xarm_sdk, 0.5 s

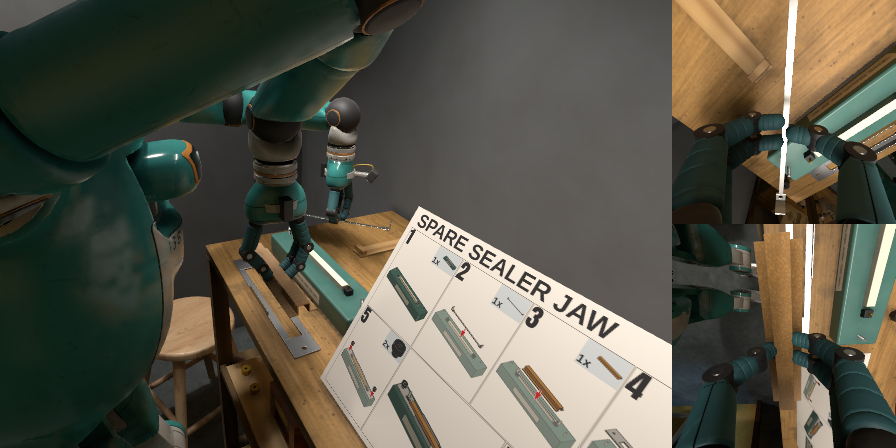R 290 -60 147, 0 0 -100, 98 18 0, 13, tips 0 -15 145, 12 14 145, -12 14 145. L 479 194 98, 0 0 -100, -58 -82 0, 0, tips 0 10 129, 12 -7 130, -12 -7 130. Base. Camera 182 -606 486, 31 85 -42, 94 -32 5
right.set_servo_cartesian([289.9, -60.3, 147.1, 179.9, 0.1, 100.6])
right.set_gripper_position(86)
right.move_thumb(0.0, -15.4, 144.7)
right.move_index(11.5, 14.4, 145.3)
right.move_middle(-11.5, 14.4, 145.3)
left.set_servo_cartesian([479.5, 193.7, 97.5, -179.8, -0.1, -35.3])
left.set_gripper_position(3)
left.move_thumb(0.0, 10.2, 129.1)
left.move_index(11.5, -7.3, 130.4)
left.move_middle(-11.5, -7.4, 129.9)
base.move(0.0, 0.0, 0.0)

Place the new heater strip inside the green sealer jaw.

right.set_servo_cartesian([290.0, -60.4, 147.2, 179.9, 0.1, 100.6])
right.set_gripper_position(0)
right.move_thumb(0.0, 20.4, 121.2)
right.move_index(11.5, -10.8, 132.9)
right.move_middle(-11.5, -10.8, 133.0)
left.set_servo_cartesian([434.0, 119.7, 97.4, -179.7, -0.1, -66.1])
left.set_gripper_position(0)
left.move_thumb(0.0, 5.3, 126.2)
left.move_index(11.5, -4.1, 128.4)
left.move_middle(-11.5, -4.1, 128.1)
